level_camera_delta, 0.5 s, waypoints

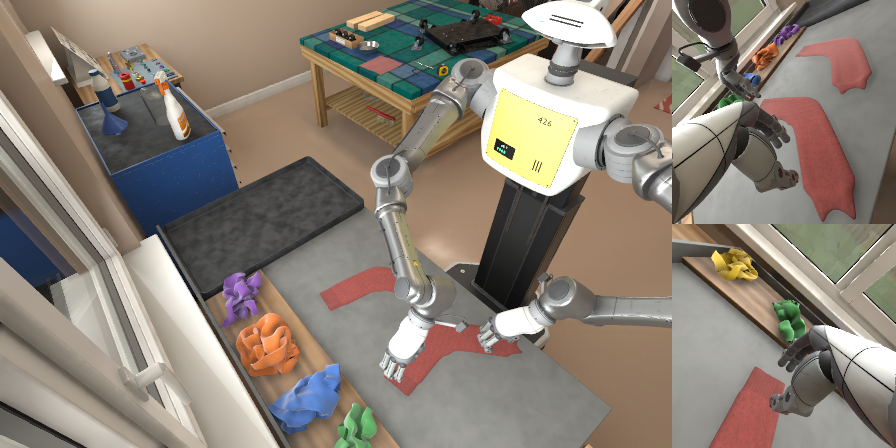R 110 986 435, 0 100 1, -73 1 -68, 45, tips 14 20 134, 25 81 135, 6 82 135, -11 82 131. L 365 985 502, 1 100 0, 100 -1 7, 45, tips 14 -21 134, 25 -81 136, 6 -81 135, -11 -82 131. Base. Camera 1061, -5 72 70, 100 7 0

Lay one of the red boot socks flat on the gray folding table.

R500538499499498500499t500500500i500500500m500500500 L530536522500525501500t500500500i500500500m500500500r500500500 B500500500
